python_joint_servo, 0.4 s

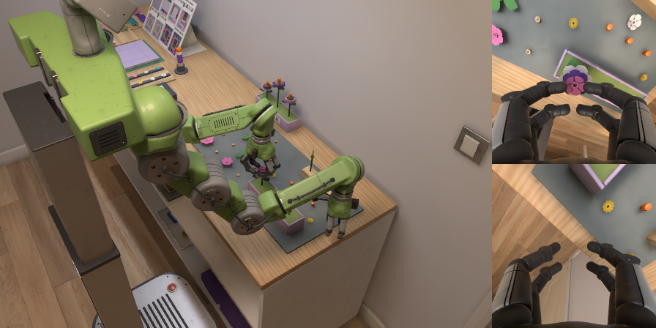R joints 19 36 -14 91 119 149 56, 547 -358 85, 0 0 -100, 72 69 0, 40, tips 18 -28 147, 18 28 146, -18 28 147, -18 -28 146. L joints -34 -2 70 39 129 136 -82, 467 -66 133, 0 0 -100, 42 -91 0, 21, tips 18 19 131, 18 -17 131, -18 -13 129, -18 11 129. Torso joints 763. Base. Camera -178 -898 1180, 42 59 -69, 82 -57 0
right.servo_j([0.330, 0.630, -0.242, 1.588, 2.075, 2.599, 0.979])
right.gripper.move(0.040)
right.move_thumb(0.018, -0.028, 0.147)
right.move_index(0.018, 0.028, 0.146)
right.move_middle(-0.018, 0.028, 0.147)
right.move_ring(-0.018, -0.028, 0.146)
left.servo_j([-0.598, -0.034, 1.219, 0.682, 2.248, 2.379, -1.434])
left.gripper.move(0.021)
left.move_thumb(0.018, 0.019, 0.131)
left.move_index(0.018, -0.017, 0.131)
left.move_middle(-0.018, -0.013, 0.129)
left.move_ring(-0.018, 0.011, 0.129)
torso.move(0.763)
base.move(0.000, 0.000, 0.000)

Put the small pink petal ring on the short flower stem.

right.move_thumb(0.018, -0.027, 0.147)
right.move_middle(-0.018, 0.028, 0.146)
left.servo_j([-0.598, -0.033, 1.210, 0.686, 2.253, 2.371, -1.428])
left.gripper.move(0.006)
left.move_thumb(0.018, 0.016, 0.129)
left.move_index(0.018, -0.013, 0.129)
left.move_middle(-0.018, -0.012, 0.129)
left.move_ring(-0.018, 0.012, 0.129)
